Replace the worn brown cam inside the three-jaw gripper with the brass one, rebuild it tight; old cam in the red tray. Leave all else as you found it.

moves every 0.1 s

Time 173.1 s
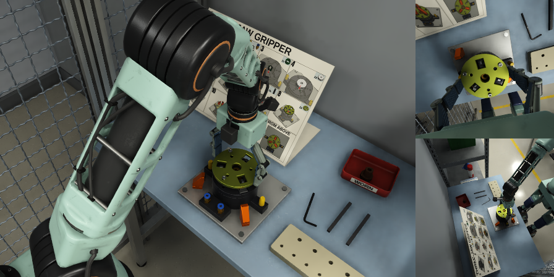C547 R520687401500600500574500433118e494559340

R500503500
R500503499
R500503499
R500502500
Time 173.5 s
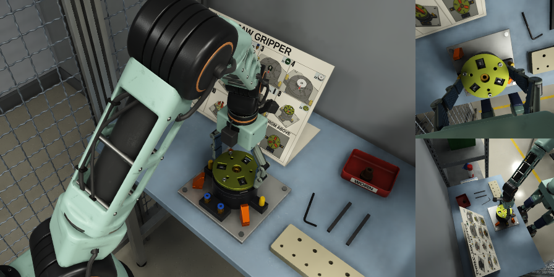C547 R520689400500600500574500433118e494559341

R500502500
R499502501
R499502500
R500502500
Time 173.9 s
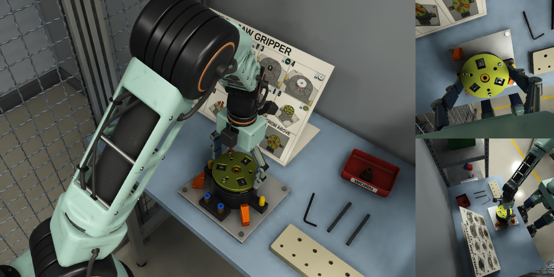C547 R520690401500600500574500433118e495560341

R500503500
R500503500
R500503499
R500503499
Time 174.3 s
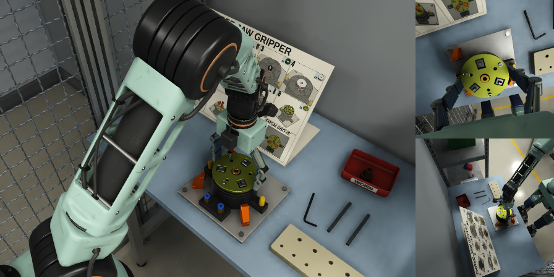C547 R520692400500600500574500433118e496560342

R500503500
R501503500
R501503500
R500502500
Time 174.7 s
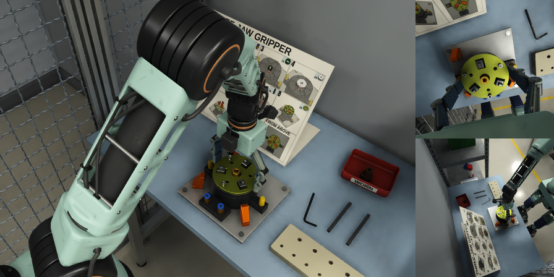C547 R520693400500600500574500433118e496561343

R500501501
R499502500
R499503500
hold
R500499500
hold
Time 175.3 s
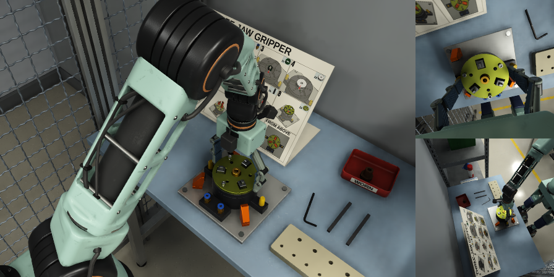C547 R520693401500600500574500433118e496561343

hold
R500500500
hold
hold
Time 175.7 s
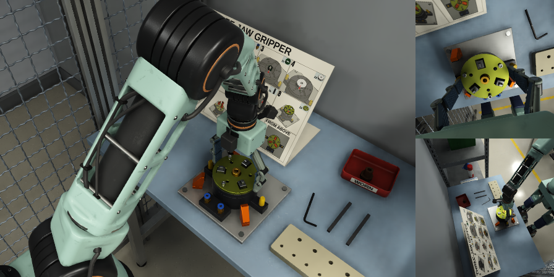C547 R520693401500600500574500433118e496561343

R500499500500500500516
R500500500
hold
hold
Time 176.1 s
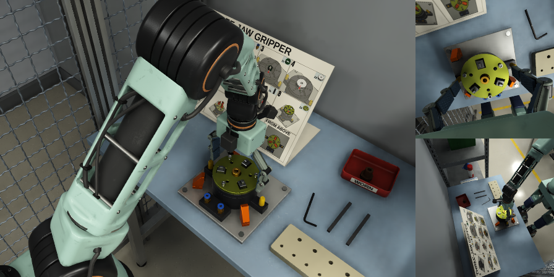C547 R520693401501600500574500433134e496561343

hold
R500494499
R500483499
R500476499500499500500
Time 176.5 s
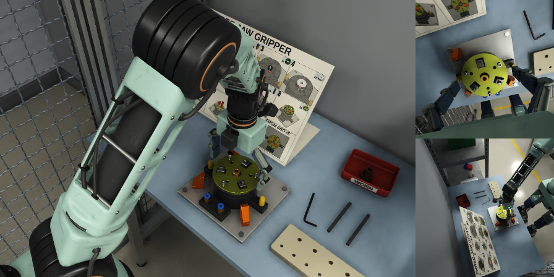C547 R520690400500600500574500433134e495560341

R500473500500497500460
R499479500500490500460
R498488498500482500460
R497494497499471501460
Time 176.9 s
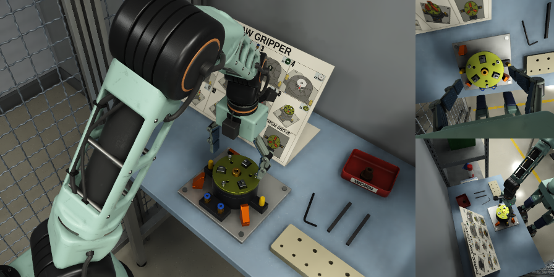C547 R519681400501600500583500444115e491556337

R496498495499461501460
R495500495500455500460
R495500495500453500460e508501488
R495500495500453500460e510502487
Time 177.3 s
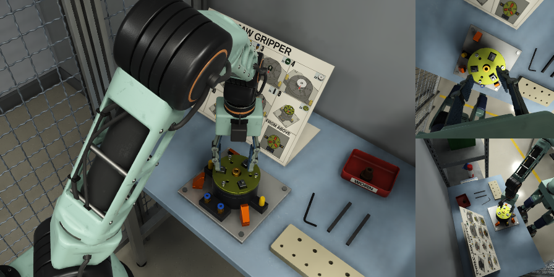C547 R517680398500600500600500506057e493557333

R495500494500453500461e510503488
R494500494500452500500
R495500495500452500500
R495500495500453500500
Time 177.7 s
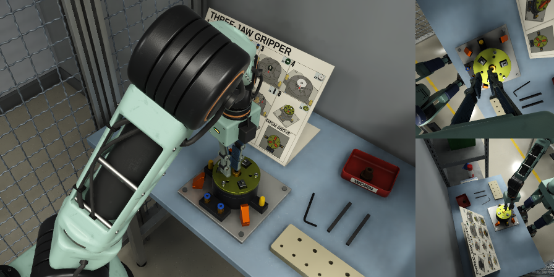C547 R515680396501600501571499571018e497558327

R495501494500454500500
R495500494500453500500
R496500494499453500500e515509486
R496500495499456500500
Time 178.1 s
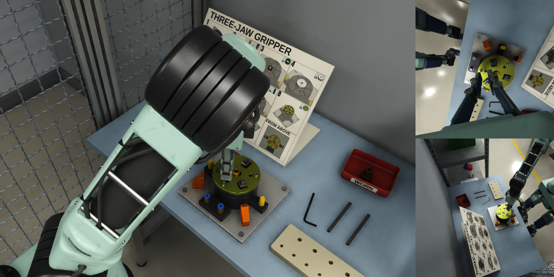C547 R513680393500600500507500600018e502560322

R496500495500461500500
R496501496500468500500
R497504497500477501500
R498508499500486501500
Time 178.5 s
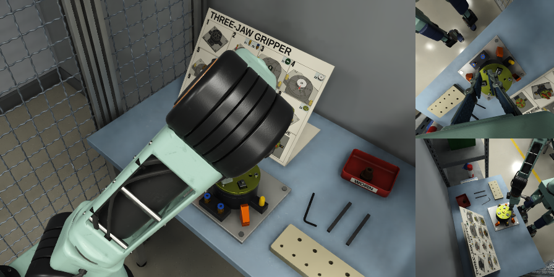C547 R511681391500600500460500592018e507563317

R499514499500493500500
R499514500
R499510500
R500506500
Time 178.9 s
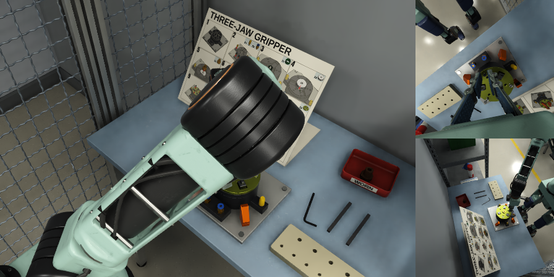C547 R511686391500600500454500589018e509566319

R500504500
R500503500
R500503499
hold
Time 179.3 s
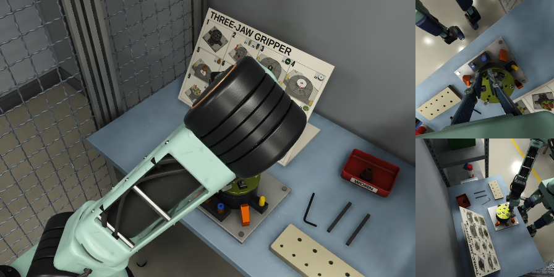C547 R511688391500600500454500589018e510566320

hold
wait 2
R500500500500500500489
hold
hold
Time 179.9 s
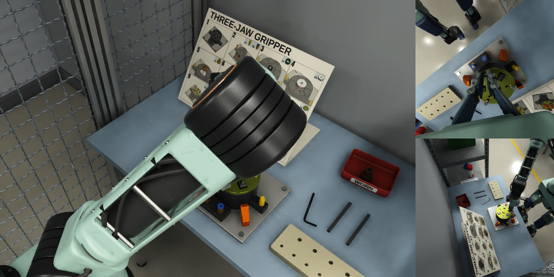C547 R511688391500600500454500589009e510566320

hold
R500500500500504500500
R500501500500523500500
R500501500500544500500
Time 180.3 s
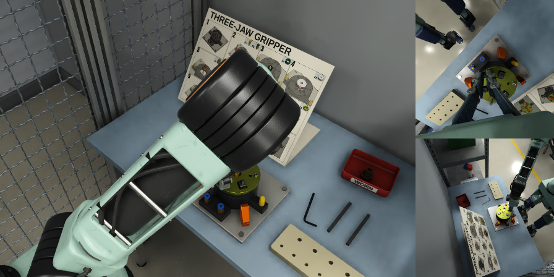C547 R511688391500600501476499597009e508565321

R500500500500554500500
R501500500500556500500e482488512
R501500499499556500500
R501500499499555500500
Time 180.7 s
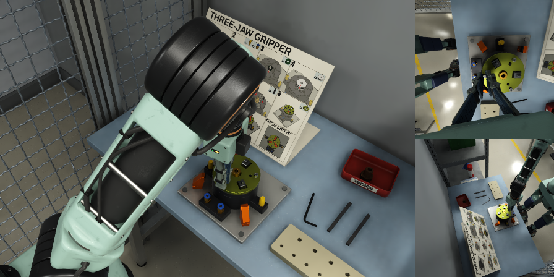C547 R511688391500600500556500583009e501560326

R501500499500555500500
R500500499500556500500
R500500499499556500500
R500501499499555500500
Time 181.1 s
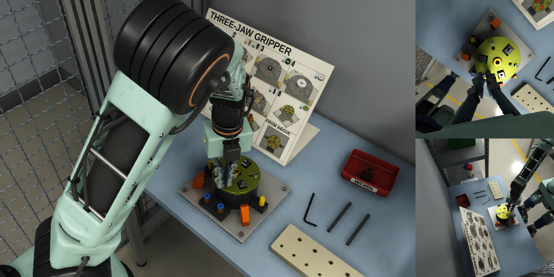C547 R511688391500600500599500513008e493556331

R499501499499555500500
R499501499499555500500e489497508
R499501499499555500500
R499501499500556500500
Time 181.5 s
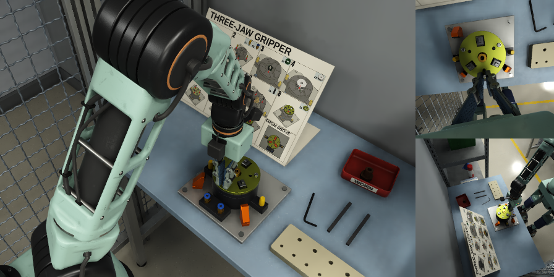C547 R511688391500600500576500436008e488554335

R499501499500555500500
R499501499499555500500
R499501499499556500500
R498501499500555500500
